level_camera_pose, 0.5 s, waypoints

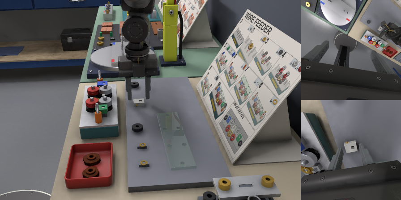R -43 455 894, -1 100 0, 99 1 11, 42. L -174 56 1118, 0 100 0, 38 0 -93, 110. Camera 504, -1 47 88, 100 2 0
R489614473499600500599501511042 L456514529500600500538500407110

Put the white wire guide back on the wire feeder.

R489618473500600500599500511042
